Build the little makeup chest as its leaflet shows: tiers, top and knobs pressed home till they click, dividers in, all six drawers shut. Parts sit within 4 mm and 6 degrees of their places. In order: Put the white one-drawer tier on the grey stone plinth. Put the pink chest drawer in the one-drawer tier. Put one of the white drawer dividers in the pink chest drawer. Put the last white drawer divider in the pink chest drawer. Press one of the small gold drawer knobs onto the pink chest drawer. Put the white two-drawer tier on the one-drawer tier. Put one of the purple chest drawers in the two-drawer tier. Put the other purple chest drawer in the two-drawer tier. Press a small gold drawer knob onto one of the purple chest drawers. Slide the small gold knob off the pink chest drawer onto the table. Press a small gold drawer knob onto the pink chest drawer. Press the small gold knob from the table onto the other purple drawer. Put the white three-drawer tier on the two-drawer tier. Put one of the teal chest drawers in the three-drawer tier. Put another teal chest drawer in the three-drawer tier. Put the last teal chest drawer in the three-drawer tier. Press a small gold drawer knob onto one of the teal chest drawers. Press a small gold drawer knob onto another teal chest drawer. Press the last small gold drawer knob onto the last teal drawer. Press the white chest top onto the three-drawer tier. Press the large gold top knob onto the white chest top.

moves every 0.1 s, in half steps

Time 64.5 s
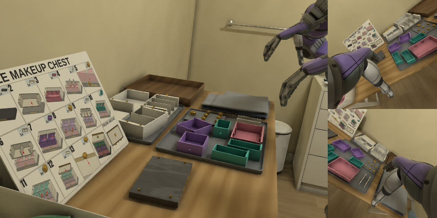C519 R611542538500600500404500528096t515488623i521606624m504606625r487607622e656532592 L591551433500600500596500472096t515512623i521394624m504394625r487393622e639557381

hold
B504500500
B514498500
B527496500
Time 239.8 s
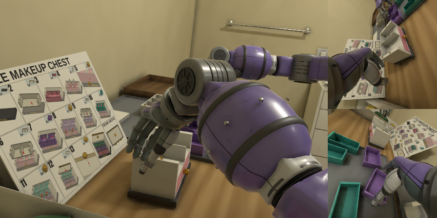C519 R536594507500600500432500426096t516488623i521606624m504606626r487607622e623546521 L498574391458591494514500401036t515479624i521427625m504428625r487428621e559553313

R500520500
R500522500
R500520500
R500514500
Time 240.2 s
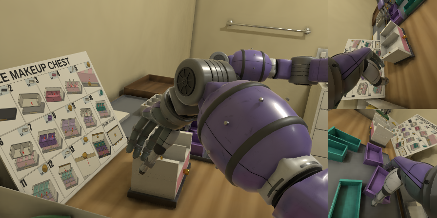C519 R536598507500600500432500426096t516488623i521606624m504606626r487607622e623548521 L498574391458591494514500401036t515479624i521427625m504428625r487428621e559553313

R500510500
R500508500
hold
hold
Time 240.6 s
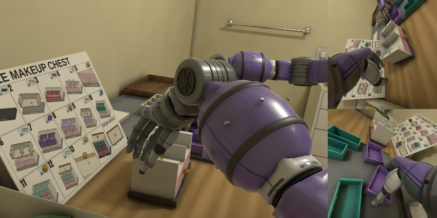C519 R536600507500600500432500426096t515487623i521607624m504606626r487607622e623548520 L498574391458591494514500401036t515479624i521427625m504428625r487428621e559553313

Rt499501500
Ri500499500
hold
Rt500506502m500498500r500497500
Rt500506502m500495500r500495500
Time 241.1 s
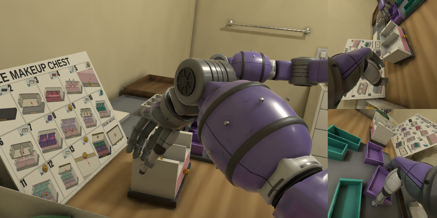C519 R536600507500600500432500426096t515487623i521605624m504605626r487605622e623548520 L498574391458591494514500401036t515479624i521427625m504428625r487428621e559553313

hold
R500502500t500501500m500496500r500496500
Rm500496500r500496500
Rm500495500r500496500
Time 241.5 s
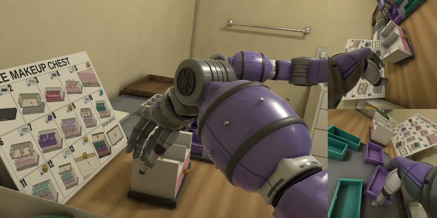C519 R536599507500600500432500426096t515487622i521605625m504599625r487599622e623548520 L498574391458591494514500401036t515479624i521427625m504428625r487428621e559553313

Rr500496500
Rt500511503i500498501m501500500r500498500
Rt500520504i500494502m500499500r500499500
R500502500502500500500t500527504i500490502m500496500r500498500
Rt500526504i500488503m500492500r500496501
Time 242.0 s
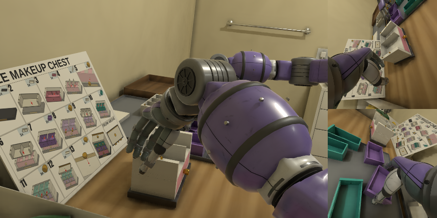C519 R536600507500600500432500426094t515492624i521603625m504600625r487600621e623548520 L498574391458591494514500401036t515479624i521427625m504428625r487428621e559553313

Rt499523503i500488503r500494501
Rm500490501
R500500500
R500492500
R500480502
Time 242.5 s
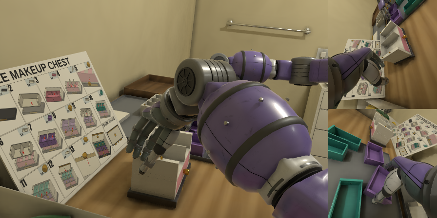C519 R536599507500600500432500426094t516492624i521603625m503600626r487600621e623548521 L498574391458591494514500401036t515479624i521427625m504428625r487428621e559553313

R498466501
R498456500e499478504
R496454491500504500500t498522503m501491500r501494501
R496456483500508500500
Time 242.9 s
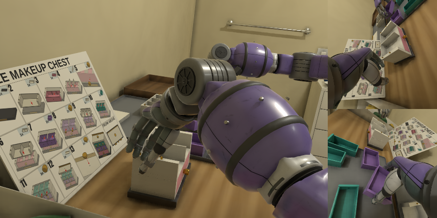C519 R536590506500600501431500428094t515492624i521603625m504600626r487600622e623544521 L498574391458591494514500401036t515479624i521427625m504428625r487428621e559553313

R493460468500512500500
R490460453500516500500
R484460435500520500500
R481460424500524500500
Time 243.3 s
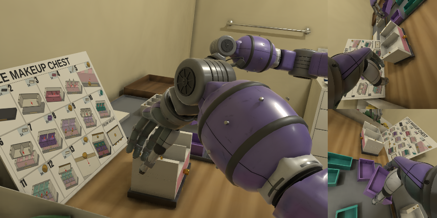C519 R533581494500600501422501437095t515491624i521602625m504600626r488600622e623542522 L498574391458591494514499401036t515479624i521427625m504428625r487428621e559553313

R480460419498526500500
R480458417498526501500e473482494
R480460417500526502500
R482466418500528500500
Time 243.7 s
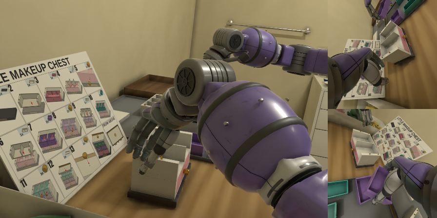C519 R529573477500600501411500454095t515491624i521602625m504600626r488600622e617539520 L498574391458591494514499401036t515479624i521427625m504428625r487428621e559554313

R481472415500528500500
R479478413500528500500
R477484413500528500500
R477490413498530500500
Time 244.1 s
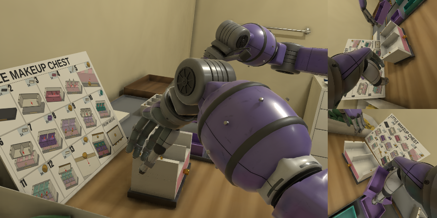C519 R524569459500600501404501473095t515491624i521602625m504600626r488600622e605537514 L498574391458591494514499401036t515479624i521427625m504428625r487428621e559554313

R479496413500530502500e435490452
R479502411500530502500
R479504413500528500500t498522503
R482504418500526500500
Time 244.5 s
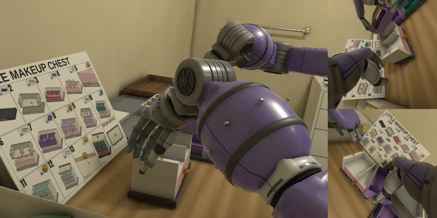C519 R519569440500600501400500495095t514491624i521602625m504600626r488600622e591536502 L498574391458591494514499401036t515479624i521427625m504428625r487428621e559554313

R483506424500526500500
R483506430500524500500
R485504439500520500500e461492438
R486504443500518502500
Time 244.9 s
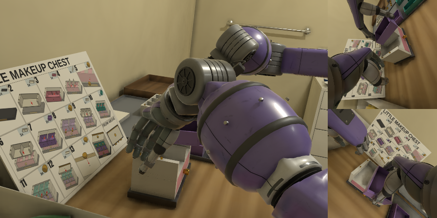C519 R516570426500600501401500512094t514491624i521602625m504600626r488600622e580536488 L498574391458591494514500401036t515479624i521427625m504428625r487428621e559553313

R486506445500518502500
R487508448500516500500
R491504459500514500500
R496502472500510500500
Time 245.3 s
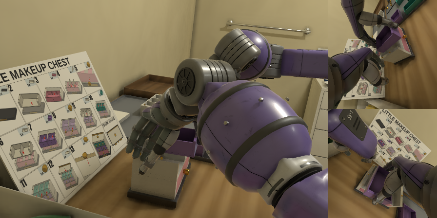C519 R513571416500600500403500523094t514491624i521602625m504600626r488600622e574536476 L498574391458591494514499401036t515479624i521427625m504428625r487428621e559553313

R499502487t500521503i499490502
hold
hold
R500500500502500500500
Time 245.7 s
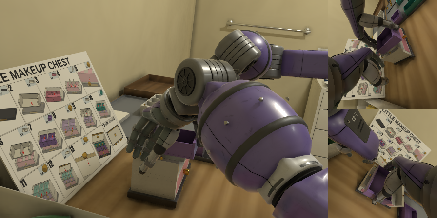C519 R513572415500600500403500524094t515492624i521601625m504600626r488600622e574536474 L498574391458591494514500401036t515479624i521427625m504428625r487428621e559553313

hold
hold
hold
R500502502
R498506501
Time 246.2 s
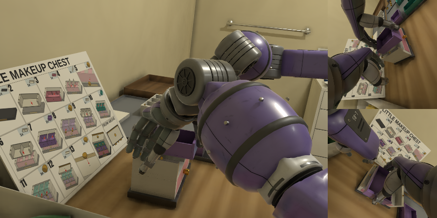C519 R513572415500600501403500524094t515492624i521601625m504600626r488600622e574536474 L498574391458591494514500401036t515479624i521427625m504428625r487428621e559553313

R498508501500500502500
R500506502
R501504502
hold
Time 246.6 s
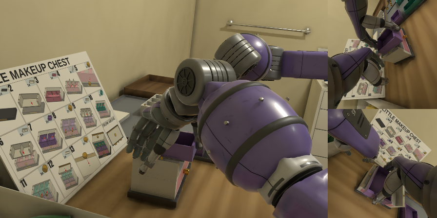C519 R513573415499600501403499524094t515492624i521601625m504600626r488600622e574537475 L498574391458591494514500401036t515479624i521427625m504428625r487428621e559553313

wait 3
R500502500t498520503i501491502m500491500r500493501
R500504500
R500504500
R502504500
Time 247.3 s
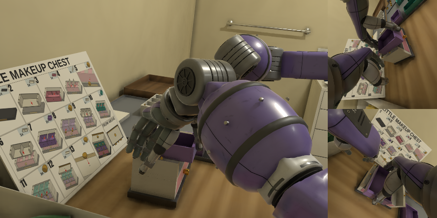C519 R513574415499600501403499524094t514491624i521601625m504599625r487599622e574537475 L498574391458591494514500401036t515479624i521427625m504428625r487428621e559553313

R502506500
R500506500
R500506500
hold
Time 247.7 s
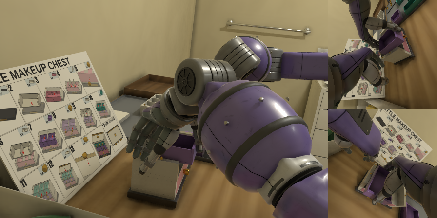C519 R513575416499600501403499524094t514491624i521601625m504599625r487599622e574538475 L498574391458591494514500401036t515479624i521427625m504428625r487428621e559553313

R500502500
hold
Rt499520503i500493502
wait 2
R500506500
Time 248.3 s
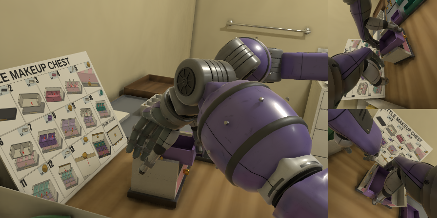C519 R513575416499600501403499524094t514491624i521602625m504599625r487599622e574538475 L498574391458591494514500401036t515479624i521427625m504428625r487428621e559553313

R502512500e500500502
R502516500
R500514500
R500514500
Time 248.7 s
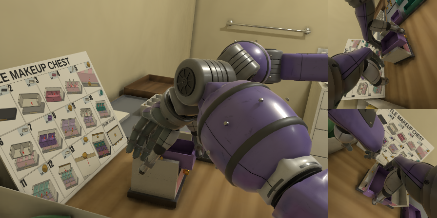C519 R513578415499600501403499524094t515491624i521602625m504599625r487599622e574539475 L498574391458591494514500401036t515479624i521427625m504428625r487428621e559554313

R500514502
R501514502
R502514500
R502514500
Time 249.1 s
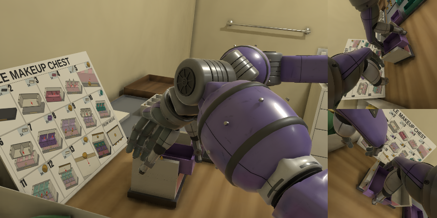C519 R514581416499600501403499524094t515491624i521602625m504599625r487599622e575541475 L498574391458591494514500401036t515479624i521427625m504428625r487428621e559553313

R500512500
R500508500
hold
hold
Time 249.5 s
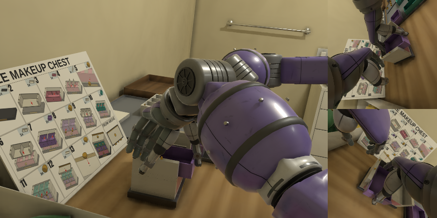C519 R514583416499600501403499524094t515491624i521602625m504599625r487599622e575542475 L498574391458591494514500401036t515479624i521427625m504428625r487428621e559554313

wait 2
R500502500
R500504500
R500504500
R498504500
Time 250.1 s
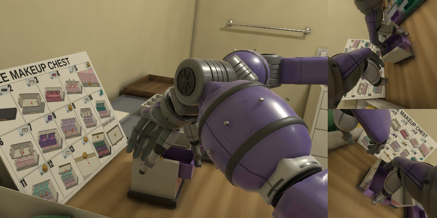C519 R513584416499600501403499524094t515491624i521602625m504599625r487599622e575542475 L498574391458591494514500401036t515479624i521427625m504428625r487428621e559554313

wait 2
R500504498t499515503i500494502m500493501r501495501
Rt500505501i500498500m500498500r500498500
Rt500499500i500501500m500501500r500501500
Rt500499500m500501500r500501500
Rt500499500i500502500m500502500r500502500
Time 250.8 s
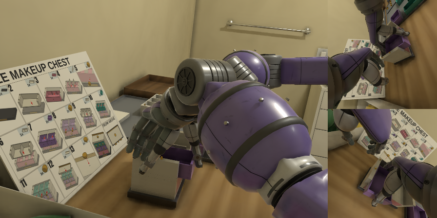C519 R513584415499600501403499524096t514487623i521605624m504601626r487601622e575542475 L498574391458591494514500401036t515479624i521427625m504428625r487428621e559554313

R500502500t501499500i500501500m500502500r500502500
Rt501498500i500501500m500505500r500505500
Rr500505500
Rt501501500
hold
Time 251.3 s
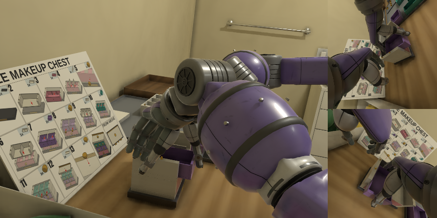C519 R513584415499600501403499524096t515487622i521606624m503606626r487607622e575542475 L498574391458591494514500401036t515479624i521427625m504428625r487428621e559554313

Rt500501501
hold
Ri501501500
hold
Rt500502501
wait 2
Ri499499501
Rt500503501
R500500500501502504500
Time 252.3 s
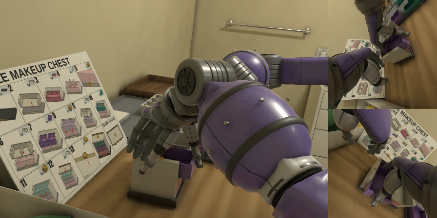C519 R513584415499600501403499524096t515487623i521606624m503606626r487607622e575542475 L498574391458591494514500401036t515479624i521427625m504428625r487428621e559554313

R502498499501500506500
R504494499502500509500
R504494501503500513500
R504492499503500515500
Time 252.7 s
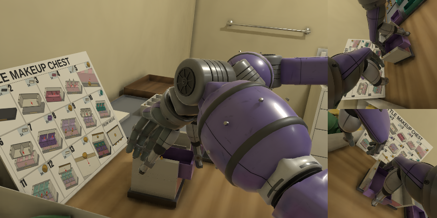C519 R514583415491600503403491524096t515489623i521605625m503606626r487607622e575542476 L498574391458591494514500401036t515479624i521427625m504428625r487428621e559554313

R504490499503500513500
R502490499503500513500
R502492500503500513500t500499500e501492504
R502492499503500513500
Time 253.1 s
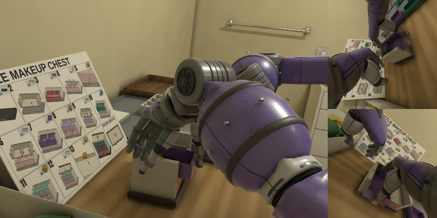C519 R514581415481598505405481524096t515489623i521604625m503606626r487607622e576542477 L498574391458591494514500401036t515479624i521427625m504428625r487428621e559553313

R503490497503500513500
R502494499504500509500
R502496500503500507500
R500498500501500504500
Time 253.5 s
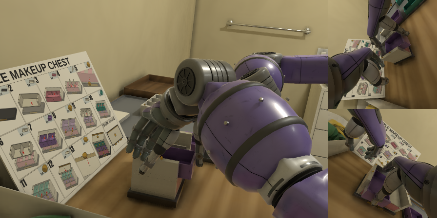C519 R514579415475596507407474524096t515488623i521604625m503606626r487607622e576541477 L498574391458591494514500401036t515479624i521427625m504428625r487428621e559553313

hold
hold
R493500503
R485500505
R480500508
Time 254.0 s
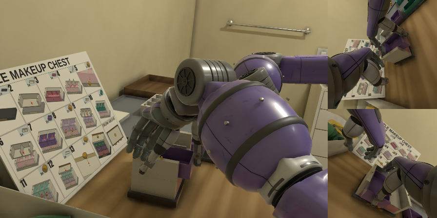C519 R513579416474596507407473524096t515488623i521604625m503606626r487607622e576542477 L498574391458591494514500401036t515479624i521427625m504428625r487428621e559553313

R482500508
R482502508
R482502508
R484500507
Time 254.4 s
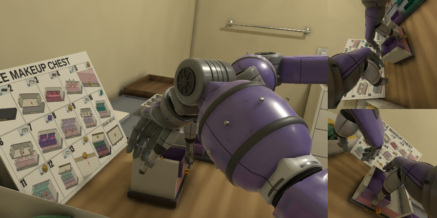C519 R509580417475596507407474524096t515488623i521604625m503606626r487607622e576542477 L498574391458591494514500401036t515479624i521427625m504428625r487428621e559553313

R489500504
R491500502
R494500501
R496500501
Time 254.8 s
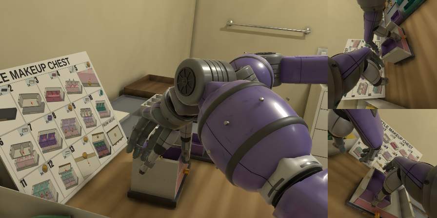C519 R507580418475596507407474524096t515487623i521604625m503606626r487607622e576542477 L498574391458591494514500401036t515479624i521427625m504428625r487428621e559553313

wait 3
Rt500503501
hold
hold
R504490501t501504501
R508480502e499484506
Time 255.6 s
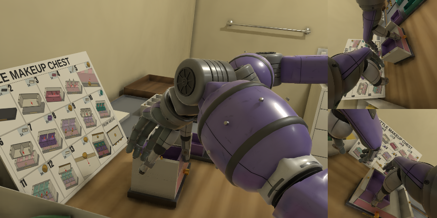C519 R507578418474596507407473524096t515488623i521604625m503606626r487607622e576541477 L498574391458591494514500401036t515479624i521427625m504428625r487428621e559553313

R512470503
R513464505500502500500
R516466510498508500500t499499500
R516476518499514498500t499498500
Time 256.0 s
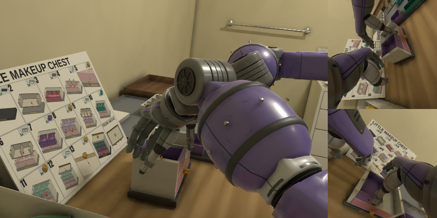C519 R510571420475596507408474528096t515490623i521604625m504606626r487607622e576538479 L498574391458591494514500401036t515479624i521427625m504428625r487428621e559554313

R515484526497522497500
R513492534497528497500
R515496540495532497500e501496504
R515498542495534497500
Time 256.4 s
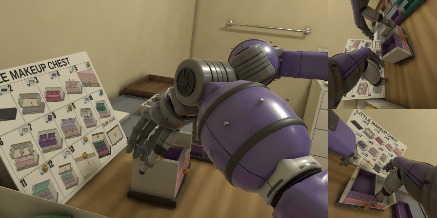C519 R514570427478597509415477547096t515488623i521604625m504606626r487607622e576537480 L498574391458591494514500401036t515479624i521427625m504428625r487428621e559554313

R515500542495536497500
R515502542497536497500e503492505
R516500545497536495500e502478509
R514500544495534495500e502474511
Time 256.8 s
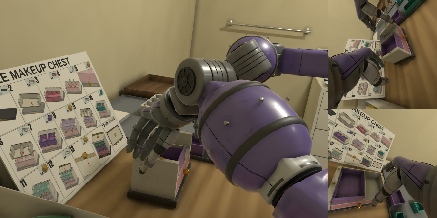C519 R517570436482598510428480566096t515488623i521604625m504606626r487607622e576535481 L498574391458591494514500401036t515479624i521427625m504428625r487428621e559553313

R514504544495534497500e504478511
R512500544495536497500e504476509
R512502544495534497500e504480509
R514506544495534497500e506476512
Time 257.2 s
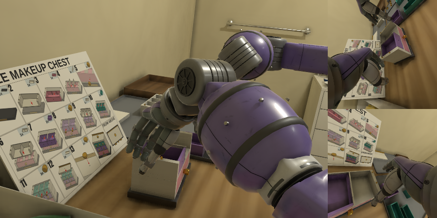C519 R520571446488599509450486585096t515488623i521604625m504606626r487607622e578531484 L498574391458591494514500401036t515479624i521427625m504428625r487428621e559553313

R516506547495536497500e507470514
R516504547495536495500e507468512
R516506545495534495500e507472512
R514508544495534497500e507478512
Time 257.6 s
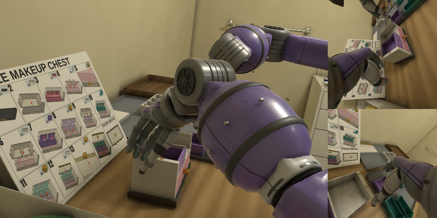C519 R524572455492599508470490595096t515488623i521604625m504606626r487607622e579524487 L498574391458591494514500401036t515479624i521427625m504428625r487428621e559553313

R514510544495536497500e509482512
R514508544495536497500e508484510
R513514542495534497500e508486510
R513522540497532495500e506494510
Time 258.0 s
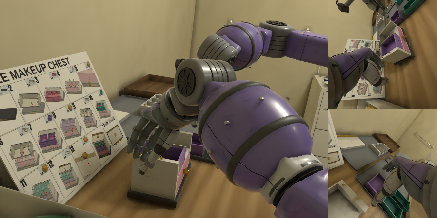C519 R527575465497600505499495600096t515488623i521604625m504606626r487607622e581521490 L498574391458591494514500401036t515479624i521427625m504428625r487428621e559553313

R513526540497530497500e506494510
R513538540495530497500e506498510
R510542537494528499500e503492505
R511550533497526497500e500496500
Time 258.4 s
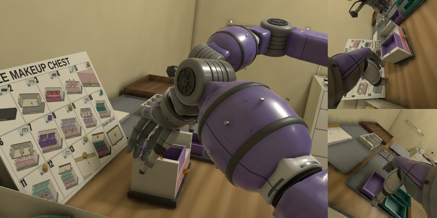C519 R530584473500600502521498598096t515488623i521604625m504606626r487607622e582520491 L498575391458591494514499401036t515479624i521427625m504428625r487428621e559553313

R508540527499522498500e500492498
R504524517498514500500e499488496
R504516509
R500504502500502500500
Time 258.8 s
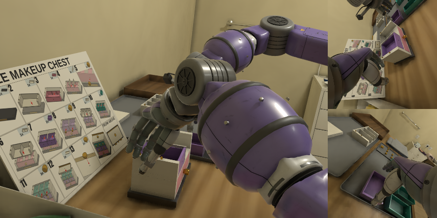C519 R531588476500600501529499596096t515488623i521604625m504606626r487607622e582519491 L498574391458591494514500401036t515479624i521427625m504428625r487428621e559553313

hold
hold
hold
R502506500498500500500
R502512500
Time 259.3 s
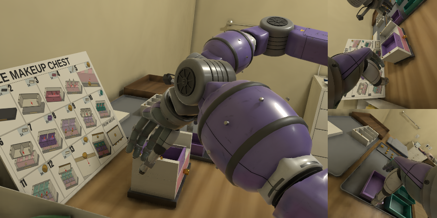C519 R531589476501600500530499595096t515488623i521604625m504606626r487607622e582519491 L498574391458591494514500401036t515479624i521427625m504428625r487428621e559553313

R501518502
R500520502
R500522502
R502520500498498501500
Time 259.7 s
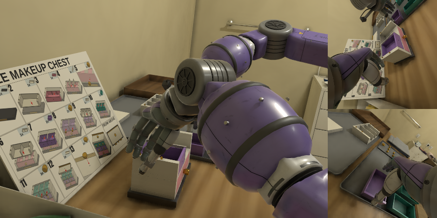C519 R531593477501600500530500596096t515488623i521604625m504606626r487607622e582522491 L498574391458591494514500401036t515479624i521427625m504428625r487428621e559553313

R502520500
R502518500500500500500
R500518500
R500518500
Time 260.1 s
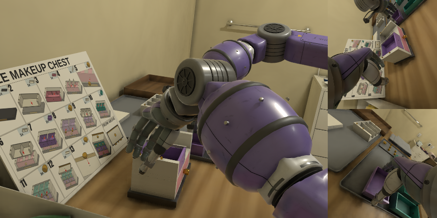C519 R531597477501600500529500596096t515488623i521604625m504606626r487607622e582524491 L498574391458591494514500401036t515479624i521427625m504428625r487428621e559553313

R500514500
R500510500
hold
Ri501502499
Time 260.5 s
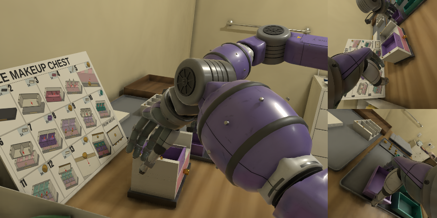C519 R531599477500600500529500596096t515487623i521605624m504606626r487607622e582525491 L498574391458591494514500401036t515479624i521427625m504428625r487428621e559553313

hold
R500502500
hold
Ri500503499
Ri500501500m500497500r500497500
Ri500499500m500495499r500495500
Ri500499500m500496500
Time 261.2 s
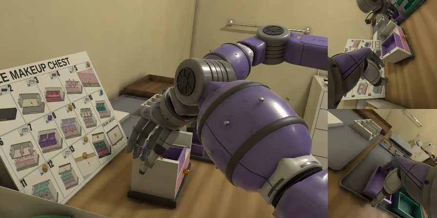C519 R531599477501600500529500596096t515487623i521605624m504603625r487604622e582525491 L498574391458591494514500401036t515479624i521427625m504428625r487428621e559553313

Ri500501500m500495500r500495500
Rm500494500r500495500
Rm501500500r500495500
Rt500509502i500491502m501500500r500499500
Rt500518504i499487503m500498500r500499500
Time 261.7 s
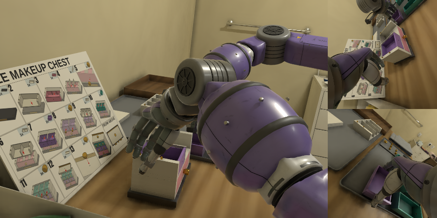C519 R531599477500600500529500596096t515487623i521604625m504601625r487599621e582525491 L498574391458591494514500401036t515479624i521427625m504428625r487428621e559553313

Rt500523504i499485503m500494500r501496501
Rt500520504m500493501r501495501
Rt500522504i500485501m500490500
hold
Ri500487501m500491500
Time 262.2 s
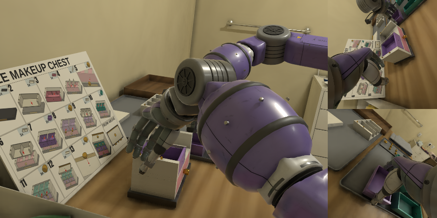C519 R531599477501600500529500596094t516489624i521598625m504599625r487599622e582525491 L498574391458591494514500401036t515479624i521427625m504428625r487428621e559553313

R500500500
R500490500
R500478498
R500466498e502476500
